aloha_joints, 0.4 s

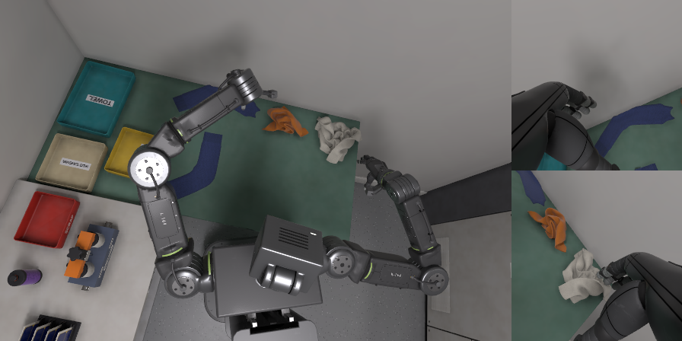R joints -63 67 90 137 86 -81 24, 335 -403 278, 0 0 -100, 100 0 0, 81, tips 13 -10 103, 18 89 104, 3 89 105, -11 90 102, -24 88 86. L joints 124 15 -98 75 90 -81 60, 586 11 427, 0 0 -100, -100 0 0, 81, tips 13 10 103, 18 -89 104, 3 -90 105, -11 -90 102, -24 -88 86. Torso joints 713. Base. Camera 92 109 1213, 29 -14 -95, -11 -99 11
[2.171, 0.257, -1.711, 1.307, 1.567, -1.414, 1.052, 1.00, 0.013, 0.010, 0.103, 0.018, -0.089, 0.104, 0.003, -0.090, 0.105, -0.011, -0.090, 0.102, -0.024, -0.088, 0.086, -1.092, 1.162, 1.566, 2.386, 1.501, -1.413, 0.412, 1.00, 0.013, -0.010, 0.103, 0.018, 0.089, 0.104, 0.003, 0.089, 0.105, -0.011, 0.090, 0.102, -0.024, 0.088, 0.086, 0.713, 0.000, 0.000, 0.000]

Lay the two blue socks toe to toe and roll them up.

[2.175, 0.262, -1.710, 1.318, 1.567, -1.415, 1.059, 1.00, 0.013, 0.010, 0.103, 0.018, -0.089, 0.104, 0.003, -0.090, 0.105, -0.011, -0.090, 0.102, -0.024, -0.088, 0.086, -1.090, 1.155, 1.570, 2.392, 1.504, -1.417, 0.411, 1.00, 0.013, -0.010, 0.103, 0.018, 0.089, 0.104, 0.003, 0.089, 0.105, -0.011, 0.090, 0.102, -0.024, 0.088, 0.086, 0.713, 0.062, 0.005, -0.071]
